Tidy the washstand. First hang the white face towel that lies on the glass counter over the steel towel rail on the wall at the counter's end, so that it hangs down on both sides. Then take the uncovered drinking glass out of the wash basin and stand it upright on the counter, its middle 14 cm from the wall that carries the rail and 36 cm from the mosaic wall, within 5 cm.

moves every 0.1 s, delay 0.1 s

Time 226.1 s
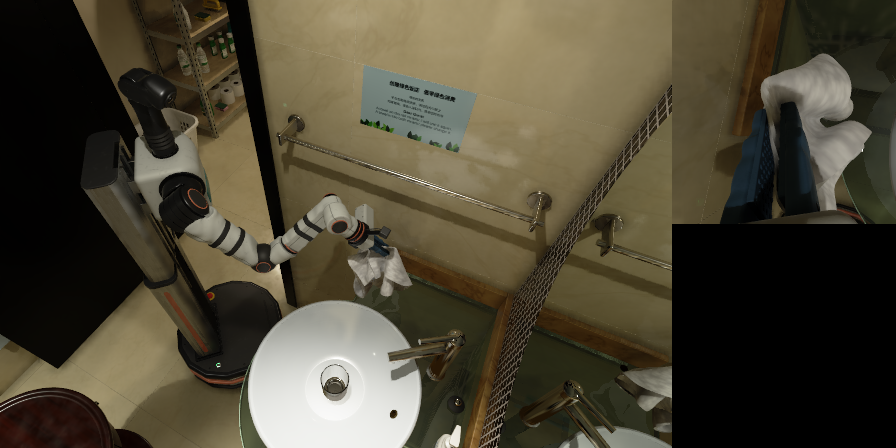C551 R536730413568574503495509400009e445730409

hold
hold
hold
hold
hold
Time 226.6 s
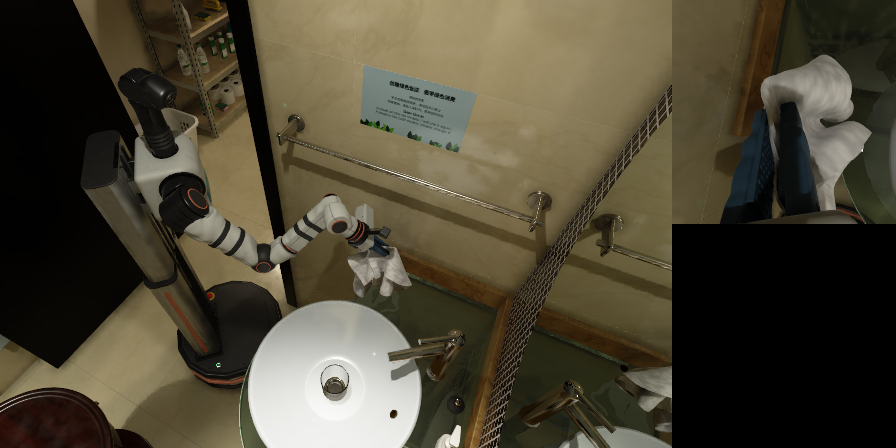C551 R536730413568574503495509400009e445730409

hold
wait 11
R502510500
R506521498500499499500
R508527499500499498500
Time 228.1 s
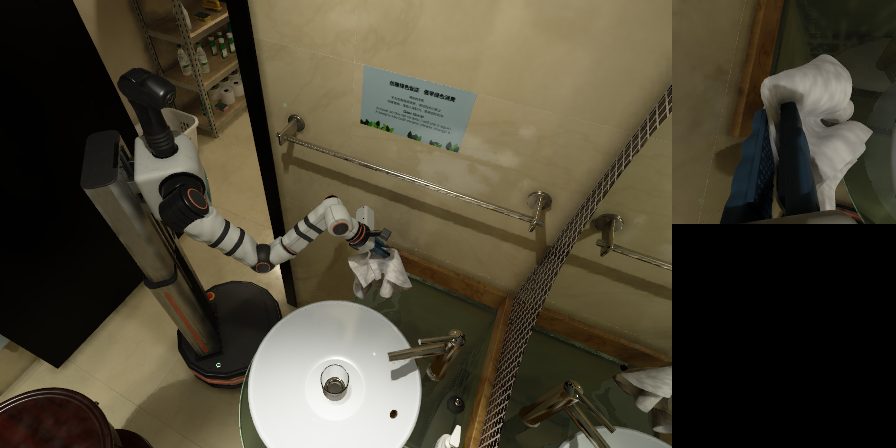C551 R538735413568574503495509400009e443731408

R508527500
R509527499499500499500
R511526496499501499500
R512525495
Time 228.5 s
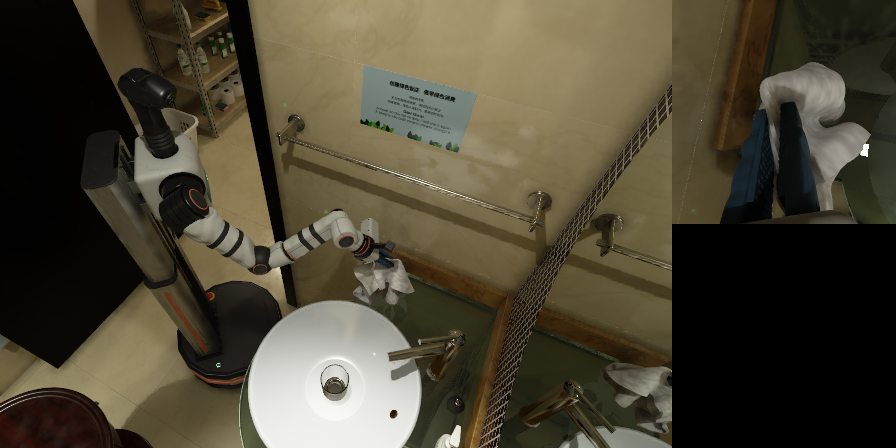C551 R542747412568573502494508401009e442732409

R513524494499501499500
R514523493499501499500
R515524493499501499500
R515521493499502499500
